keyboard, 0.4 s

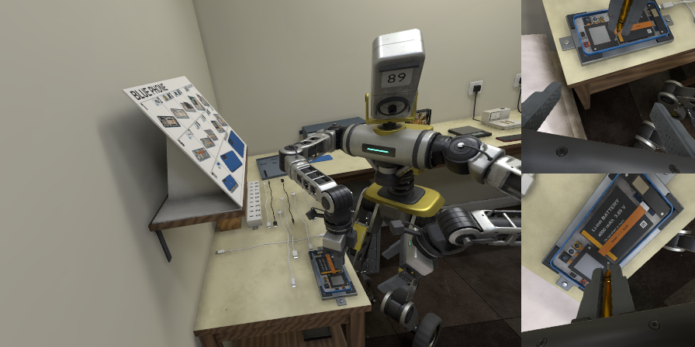R 133 552 545, 0 100 0, 55 0 84, 9. L 238 544 491, -54 79 29, 47 0 88, 107. Base. Camera 612, -7 41 91, 99 17 0

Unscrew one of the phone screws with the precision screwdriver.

R> q46 x9
